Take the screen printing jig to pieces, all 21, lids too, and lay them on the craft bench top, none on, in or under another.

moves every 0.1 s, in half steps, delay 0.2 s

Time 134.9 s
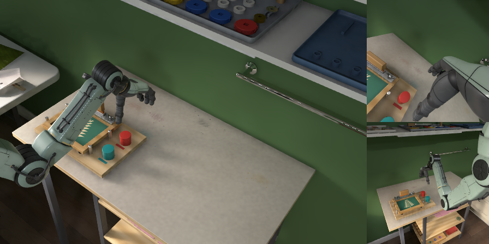C544 R463737517500600500555500583115t519487648i527625649m505626650r484626645e396725440

hold
Rm500498500
Ri497500500m500477498r500488501
Ri495500500m501448482r500451492
Ri493500499m502437455r502431465
Rm502456451r503443438
Rm502482466r504475447
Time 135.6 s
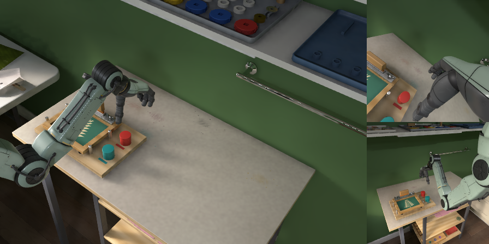C544 R463737517500600500555500583097t519487648i523624649m506583638r483589642e396725440

Rm501496487
Rm500498492r500500492
Ri500501500m500500495
R495500503500494500500t500503501i500497500m500500496
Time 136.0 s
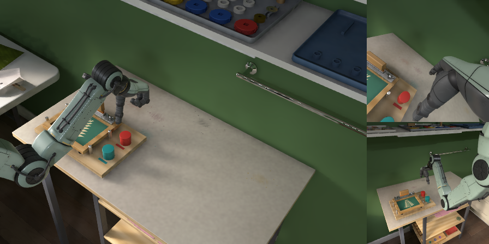C544 R463737517500600500555500583081t520487647i520621650m508553595r487549581e396725440

R487500508499486497500t500507501i500496500
R480502517497478497500t500510501i500495500
R473502525497472495500t500504501i500494501r500500499
R468500528499466496500t500513503i500483502m500500497r500500497
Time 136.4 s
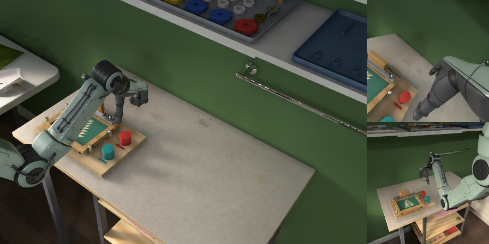C544 R462737518501600500551500586076t520490648i520617650m508553590r487548580e396725440

R467500525499464496500t500502500i499500500m500500501r499500500
R467502523497466495500t500503500i500499500m500500501r500500501
R469502524500466494500t500509500i501492500m500500497r500500498
R469502526500466494500t500520501i501478500r500500496
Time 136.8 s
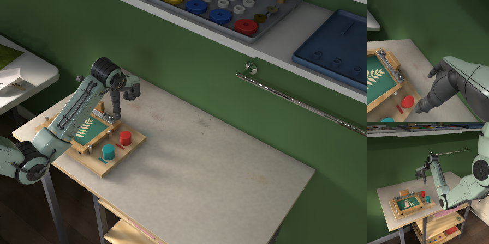C544 R455737523505600499528500596058t520502651i519606652m508552588r487548578e396724442

R467504525499466496500t500495499i500508499m500500501r500500501
R467506525499464496500t500488498
R469506524502464494500
R469504526502466494500
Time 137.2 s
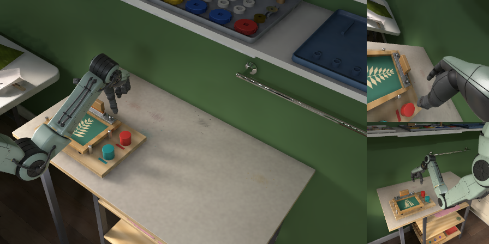C544 R448738529511599500502500600044t520512651i520597652m508552586r486548577e395723445

R467504525501466496500
R469504526501466496500
R469506526504466495500
R469506526504466495500
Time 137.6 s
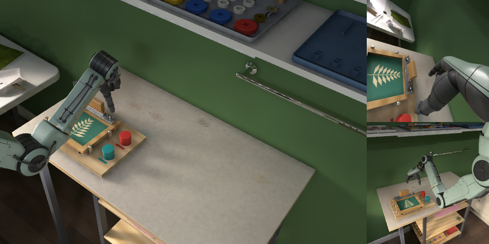C544 R441739535515599504474500597065t520499649i520614650m508553589r487549580e395722448

R469506524504464495500
R470506522504464495500
R470508522503466497500
R470510522503466497500
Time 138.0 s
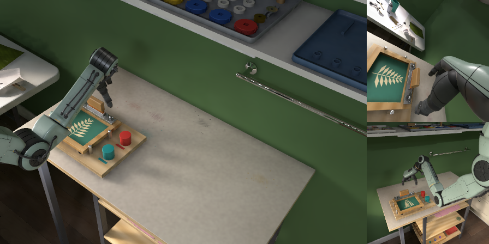C544 R434740541517598510449500586066t520499649i520614650m508553589r487549580e395720451

R472510523503466497500
R474516521503470497500
R478526516503476497500
R486526510503486499500
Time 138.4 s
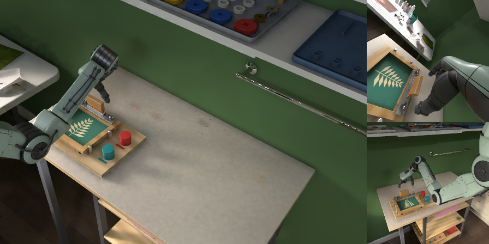C544 R427742546517597517428500569066t520499649i520614650m508553589r487549580e395717455

R495518503
R500512500
hold
hold
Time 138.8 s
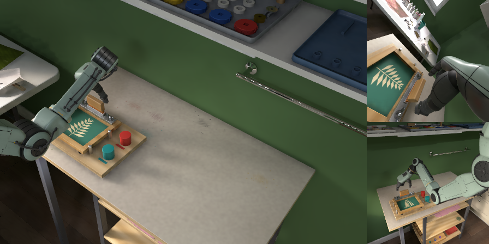C544 R424748549516597520420500561066t520499649i520614650m508553589r487549580e394716457

hold
hold
R501518498500498500500t500502500i500499500
R501534496t500504500i500496500
R501536498t500504500
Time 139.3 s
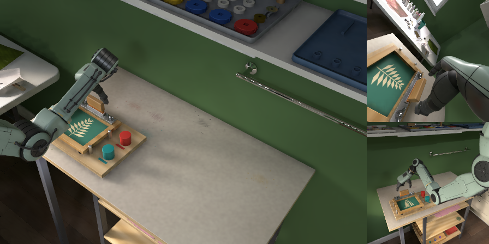C544 R424749549516597521420500561066t520499649i520614650m508553589r487549580e394717456

R500526500t500504500i500497500
R500518500t500504500i500497500
R500510500t500504500i500497500
R500504500t500504500i500497500
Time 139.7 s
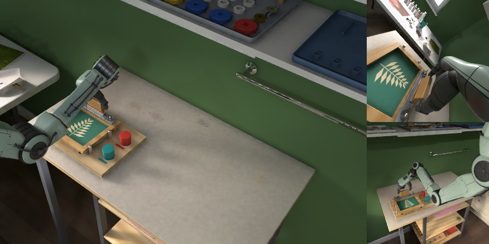C544 R424756549515597521420500560058t520504649i520609650m508553589r487549580e393718455

Rt500504500i500497500
Rt500504500i500497500
Rt500504499i500497500
Rt500502500i500498500
Rt500506500i500493500m500500498r500500498
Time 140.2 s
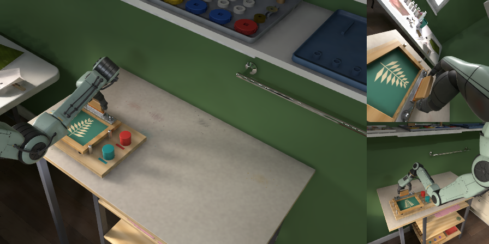C544 R424757549516597521420500560051t520509649i520605650m508553589r487549580e393718455

R498492499t500511500i501488500m500500496r500500496
R498484499t500512500
R500472500t500515500i501486500m500500496r500500496
R500462500m500500496r500500497
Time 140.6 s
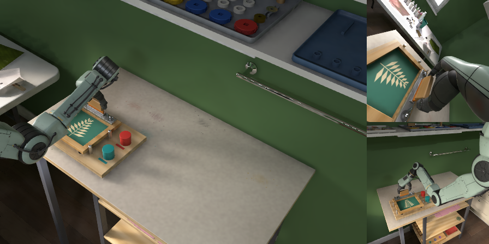C544 R424755549516597521420500560050t520510649i520604650m508553586r487549576e393718455

R500460500m500500496r500500497
R500466500t501514499m500500496r500501497
R500482500
R500494500m500500497r500501497
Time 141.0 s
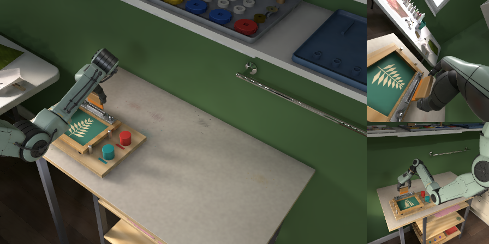C544 R424748549516597521420500560049t519510649i520604650m508553581r487549573e394717456

Rm500500497r500501497
hold
Rm500501498r500501498 B501500499
B505500492
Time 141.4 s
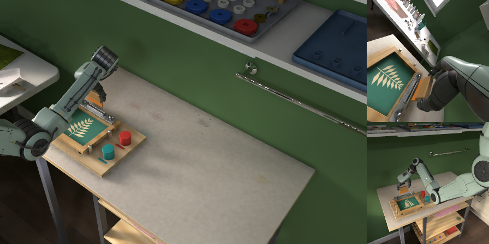C544 R424746549516597521420500560049t520510649i520604650m508553577r487550569e394716457

B514500480
R506502502 B523499466
B531499455
B536498449
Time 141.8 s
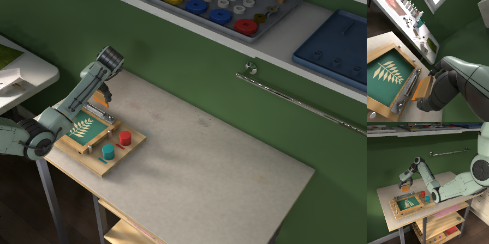C544 R433746548517596520423500563049t520511649i520604650m508554576r486551567e398716458

B538498446
R501498496 B536498448
B533499453
B527499462
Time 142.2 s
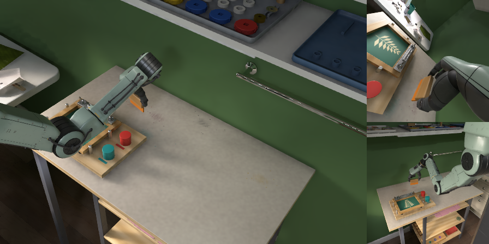C544 R469747545519597517434500575049t520511649i520604650m508554576r486551567e418716460

R496498501 B518499473
R496498501 B508500488
R492496499
hold
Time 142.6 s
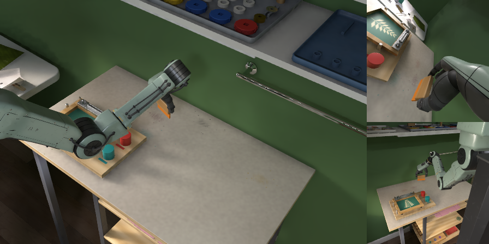C544 R491747539521597515442500581049t520510649i520604650m508554576r486551567e434716460

hold
hold
hold
R502500501
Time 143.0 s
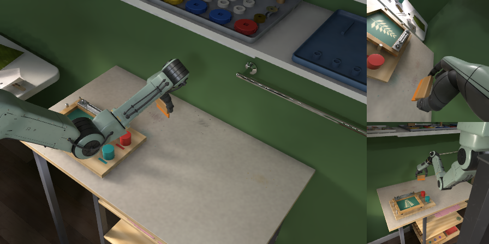C544 R490746539521597515442500581049t520511649i520604650m508554576r486551567e434716460

hold
hold
hold
R516508490503506497500
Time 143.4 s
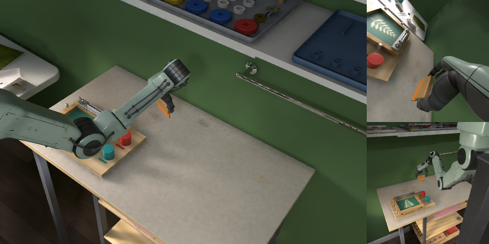C544 R490746539521597515442500581049t520511649i520604650m508554576r486551567e434716460

R532518479504512493500
R549526465507518490500
R560530456509522486500
R566534452510526482500
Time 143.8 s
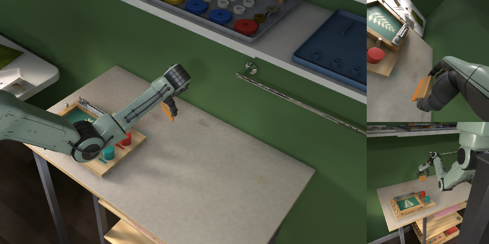C544 R495749536526595516447500585049t520511649i520604650m508554576r486551567e434718458

R568536452508526482500
R566540452506526481500
R565540453506526481500
R563544455506526481500
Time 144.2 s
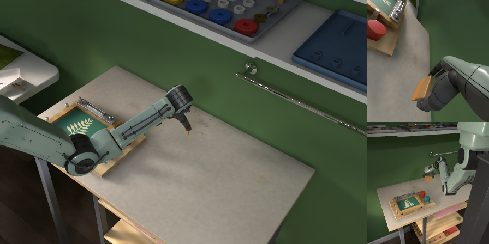C544 R511756525540590515464500593049t520511649i520604650m508554576r486551567e431723450

R559544460504524480500
R544540468503518484500
R527534481501512490500
R507528492500506494500
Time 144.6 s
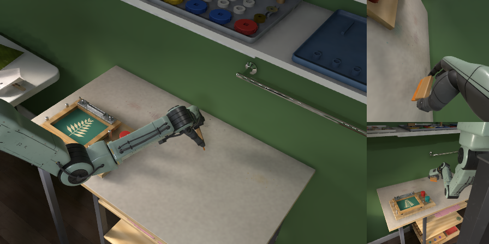C544 R525766516554584510482500598049t520511649i520604650m508554576r486551567e428727444

R490524497
R480524498
R477524499
R482530498
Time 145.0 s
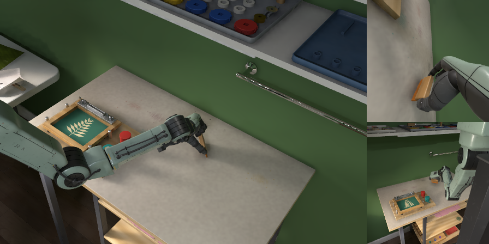C544 R526772514557582508486500599049t520511649i520604650m508554576r486551567e425729442

R487534500
R491532501
R496524501
R496512499
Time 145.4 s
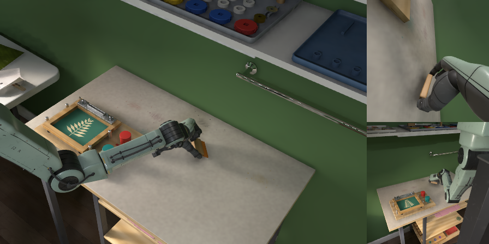C544 R522778513557582508486500599049t520511649i520604650m508554576r486551567e421731441

hold
hold
hold
hold
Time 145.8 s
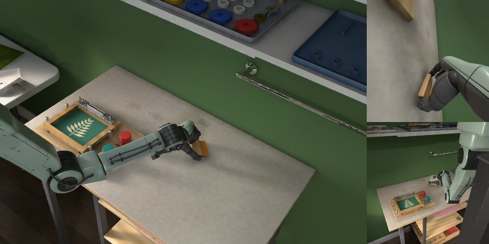C544 R521780513557582508486500599049t519511649i520604650m508554576r486551567e420731441

hold
Rt501507500i500493500
R502500501t501500500i500499500
Rt500499500i500501500
hold
R500498500t500499500i500501500
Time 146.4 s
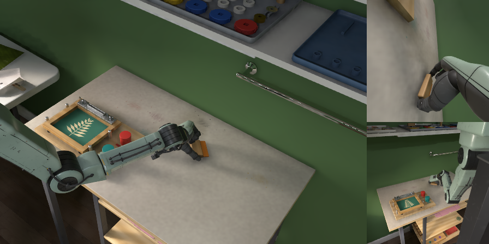C544 R521780513557582508486500599050t519510649i519605650m508554576r486551567e420731441

R500496500
R500494500t500495500i500505500m500500501r500500501
R498490499t500492500i500507500m500499506r500498506
R497478501500502500500m500500507r500497508
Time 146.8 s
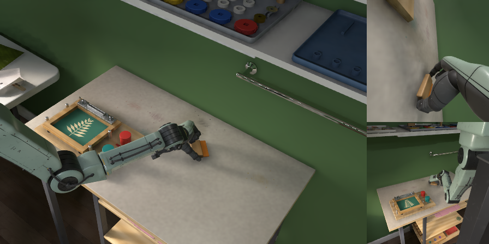C544 R521780513557582508486500599053t519508649i519606650m508554576r486551567e421731441

R491464503499504502500i500502500m500500507r500498508
R466460508499508508500i500499500m500500507r500500506
R441464515500516513500m500499506
R422466520499522516500r500500502
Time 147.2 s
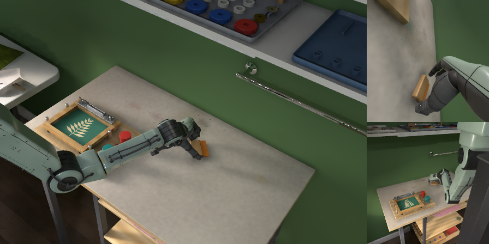C544 R520775514557582507487500599064t519501649i519613650m508553583r487548575e420732441

R412468520498524518500
R408470519498524518500r500500501
R406474519500524521500
R408476519502524521500
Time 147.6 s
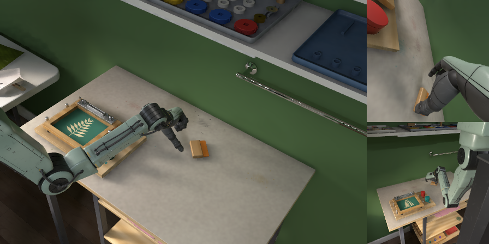C544 R504767517547588499502499600063t519500649i519612650m508552589r487548579e411735441

R409476522502524520500
R409474522502526520500
R407472521504526520500
R406474519506524521500
